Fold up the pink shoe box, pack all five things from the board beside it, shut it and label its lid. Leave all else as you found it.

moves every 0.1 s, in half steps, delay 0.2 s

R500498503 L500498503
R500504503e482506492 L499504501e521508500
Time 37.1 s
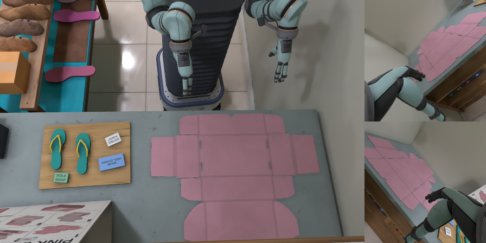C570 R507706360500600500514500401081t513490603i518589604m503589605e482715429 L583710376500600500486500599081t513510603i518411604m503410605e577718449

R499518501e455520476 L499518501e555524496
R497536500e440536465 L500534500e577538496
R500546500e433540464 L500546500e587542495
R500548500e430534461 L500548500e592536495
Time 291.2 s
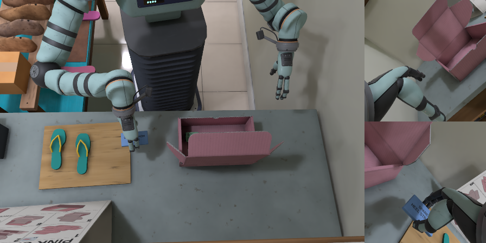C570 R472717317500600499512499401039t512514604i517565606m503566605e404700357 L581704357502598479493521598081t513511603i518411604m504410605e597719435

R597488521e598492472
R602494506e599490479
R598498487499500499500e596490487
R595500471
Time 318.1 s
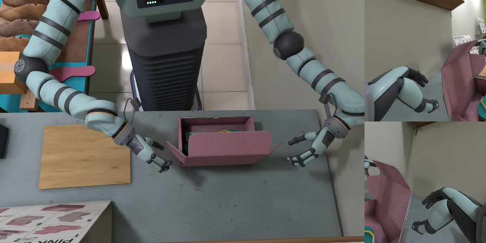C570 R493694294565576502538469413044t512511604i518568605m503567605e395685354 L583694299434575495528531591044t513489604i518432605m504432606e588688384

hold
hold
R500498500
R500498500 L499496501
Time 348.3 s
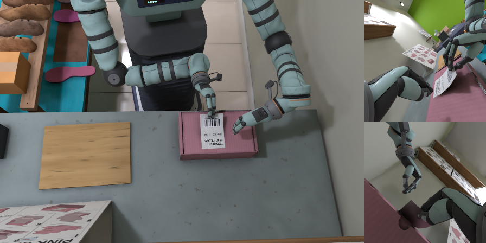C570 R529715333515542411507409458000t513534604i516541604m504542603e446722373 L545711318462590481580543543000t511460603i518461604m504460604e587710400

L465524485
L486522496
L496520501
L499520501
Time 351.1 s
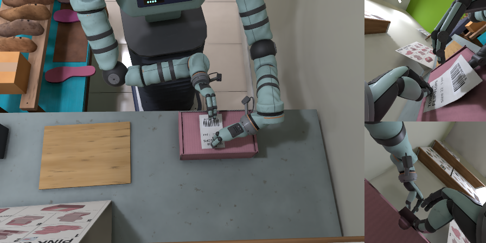C570 R529715333515542411507409458030t513516605i518559605m504559605e446723374 L532721311462590480580543543000t511460603i518461604m504460604e576714396

R494498548
R486508547504500502500
R473526548510500502500
R467542541521500503500
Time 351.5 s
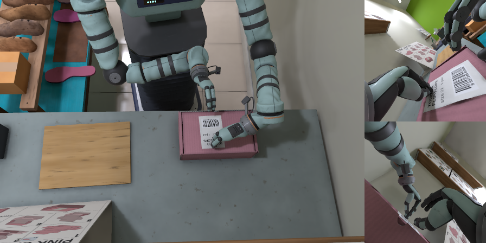C570 R528715341515542411507409458027t513519605i518559605m504559605e446725376 L532721311462590480580543543000t511460603i518461604m504460604e576714395

R470552527531502505500
R479552513531502505500e484516527
R486544505525502504500e489508515
R492530494518502502500
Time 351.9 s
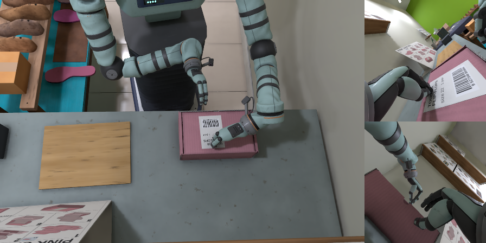C570 R522725349514556418509417445027t513519605i518559605m504559605e441731384 L532721311462590480580543543000t511460603i518461604m504460604e576714395

R495514483
R498502483
hold
R499496499
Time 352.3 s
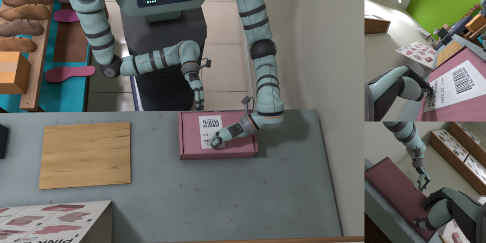C570 R520732348512567426510425434027t513520605i518559605m504559605e439731386 L532721311462590480580543543000t511460603i518461604m504460604e576714395

hold
hold
L496500514
L497498527
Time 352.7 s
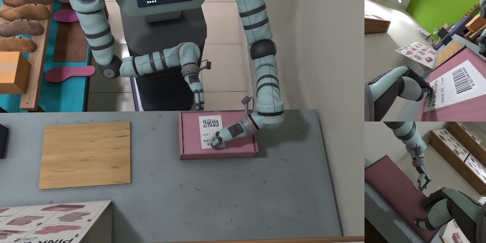C570 R520732347512567426510425434027t513520605i518559605m504559605e439731386 L532721311462590480580543543000t511460603i518461604m504460604e576714395

L497498535
L496498538500500500500
L496498538
L496498538
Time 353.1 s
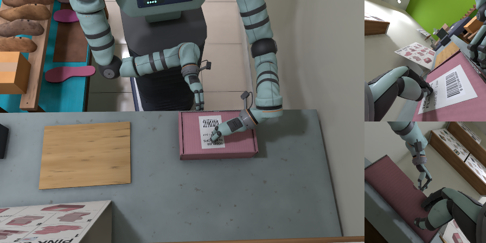C570 R520732347512567426510425434027t513520605i518559605m504559605e439731386 L531721318463590480580543543000t511460603i518461604m504460604e579717401

L495498537e504516526
L495500537e501516526
L495500537
L496500538
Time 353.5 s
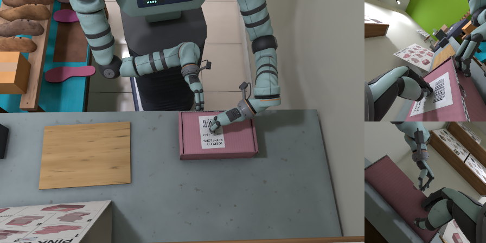C570 R520732347512567426510425434027t513520605i518559605m504559605e439731386 L530721325463590479579543543000t511460603i518461604m504460604e580721407

L496500538
L497500532
L498500518
L498498507
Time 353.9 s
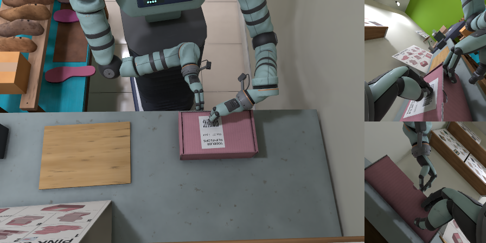C570 R520732347512567426510425434027t513520605i518559605m504559605e439731386 L530721332463590479579543543000t511460603i518461604m504460604e582722412

hold
hold
R491482516501498501500t500497500i500503500m500503500 L499478501t505479488m500507496
R481464527506498500500t500492500i500509500m500509500 L504458502500498500500t503491496i499504498m500497500
R474438507515498502500t500486500i500514500m500514500 L530448503501486499500t501518503i500480504m499482503e524482494
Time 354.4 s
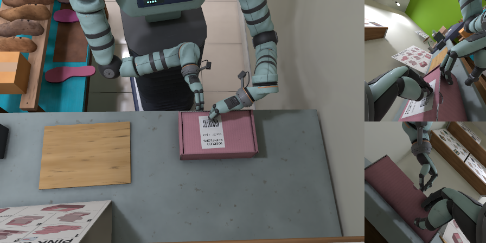C570 R520732347512567426510425434027t513520605i518559605m504559605e439731386 L530721334462590480580543543000t511460603i518461604m504460604e583723413

R470416481527498506500t500485500i500514500m500515500e508494488 L558448502503476497500t501536503i502466502m499467502
R461412465531496505500i500510500m500510500 L574450501504470496500t501534502i501469500m500472501
R453420456528496504500 L581452500504466496500t501525499i499483498m500484499
R438438448522498504500 L584452501504464496500i499491498m500491499
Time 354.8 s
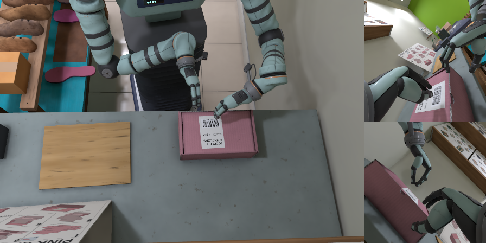C570 R515720348511576435514434426052t513508605i518572605m503572605e439732386 L537712334465591477575541551016t512473605i518445608m504444607e588719413

R424454442518500505500e485494484 L585454502503464495500t500505499m500495499e541470519
R416464439517502504500e480492478 L583454503503466495500e539468519
R417466437515502502500e474486467 L576456504503468495500e536466516
R417468437514502504500e458474449 L547470504503480497500
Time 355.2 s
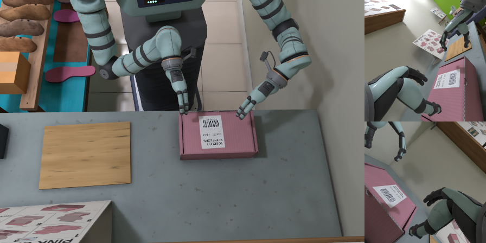C570 R500706335510588453518452414062t513502605i518576605m503577605e438730382 L559701334476593472558537573060t513497604i518425606m504425606e601710419

R421470442514502504500e455470449 L513488502501492499500
R450478465
R481490490503500500500
hold
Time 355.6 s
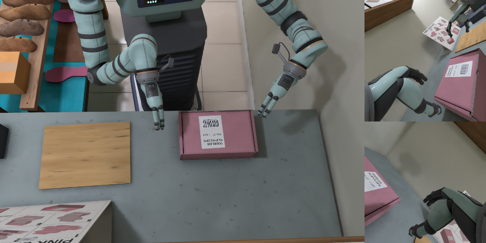C570 R483700322507593463518462409062t512502605i518577605m503577605e430725374 L568696334482594471549534580061t513498604i518424605m504424605e604707420

hold
hold
hold
L494498500
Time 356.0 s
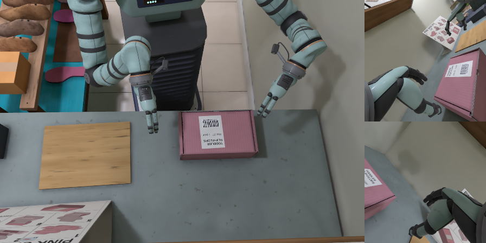C570 R483700322507593463518463409062t512502605i518577605m503577605e430725374 L567696334482594471549534580061t513498604i518424605m504424605e604707420

R500498500 L494498500
hold
R499498501
hold
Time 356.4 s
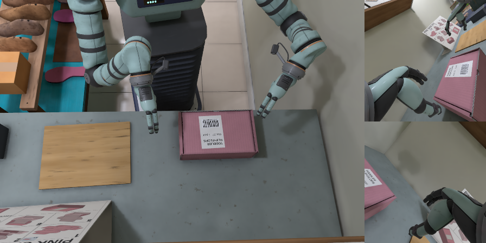C570 R483700322507593463518463409062t512502605i518577605m503577605e430725374 L567696334482594471549534580061t513498604i518424605m504424605e604707420

hold
hold
hold
hold
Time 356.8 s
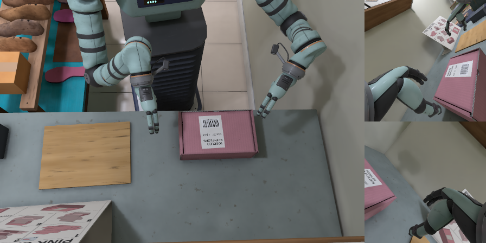C570 R483700322507593463518463409062t512502605i518577605m503577605e430725374 L567696334482594471549534580061t513498604i518424605m504424605e604707420

hold
hold
hold
hold
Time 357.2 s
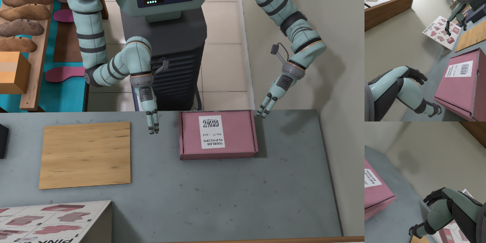C570 R483700322507593463518463409062t512502605i518577605m503577605e430725374 L567696334482594471549534580061t513498604i518424605m504424605e604707420

done
